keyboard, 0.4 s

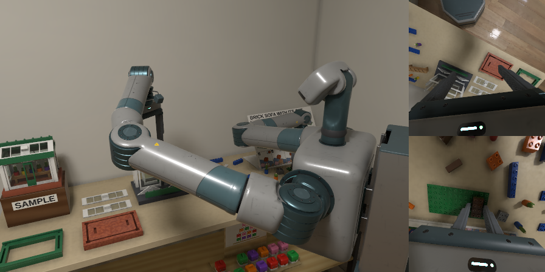R 465 723 1473, 0 100 0, -92 0 -38, 39. L -217 437 1064, 0 100 0, -55 0 -83, 128. Base. Camera 1561, -1 35 94, 100 2 0

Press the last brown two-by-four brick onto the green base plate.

R> d75 r38 w5 e7
